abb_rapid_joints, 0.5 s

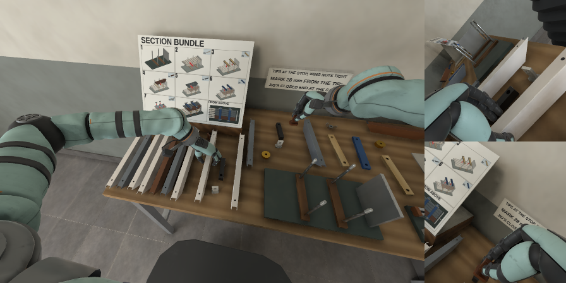R joints 84 70 -75 114 78 -62 91, 533 -151 199, 4 25 -97, 99 9 7, 0, tips 12 33 105, 18 45 106, 3 46 105. L joints 62 58 -71 105 112 -52 -27, 426 102 38, 1 -4 -100, -1 100 -4, 28, tips 13 -18 104, 17 -59 105, 4 -59 105. Torso joints 268. Base. Head 12 46. Camera 124 16 549, 61 14 -78, 20 -98 -2
T_ROB_R: MoveAbsJ [84.3,70.3,-74.8,114.5,77.6,-61.8,90.8], vmax, fine, tool0;
T_ROB_R: g_MoveTo 0.0;
T_ROB_R: Set_thumb [12.4,32.7,104.7];
T_ROB_R: Set_index [18.4,44.6,105.7];
T_ROB_R: Set_middle [3.1,46.1,104.7];
T_ROB_L: MoveAbsJ [62.2,57.6,-70.8,105.5,111.8,-52.0,-27.1], vmax, fine, tool0;
T_ROB_L: g_MoveTo 28.5;
T_ROB_L: Set_thumb [13.2,-17.9,104.5];
T_ROB_L: Set_index [17.5,-58.7,105.4];
T_ROB_L: Set_middle [3.8,-59.3,105.3];
Set_torso [267.7];
Set_base [0.0,0.0,0.0];
Set_head [11.5,45.9];

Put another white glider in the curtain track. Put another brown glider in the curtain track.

T_ROB_R: g_MoveTo 0.5;
T_ROB_R: Set_thumb [14.9,43.6,100.9];
T_ROB_R: Set_index [17.1,36.2,103.0];
T_ROB_R: Set_middle [3.3,43.5,103.4];
T_ROB_L: MoveAbsJ [64.9,59.7,-69.8,107.9,114.3,-54.1,-24.4], vmax, fine, tool0;
T_ROB_L: g_MoveTo 28.8;
T_ROB_L: Set_thumb [12.9,-18.7,104.3];
T_ROB_L: Set_index [17.4,-59.3,105.5];
T_ROB_L: Set_middle [3.8,-58.9,105.5];
Set_base [-0.2,-0.1,0.0];
Set_head [11.7,45.8];
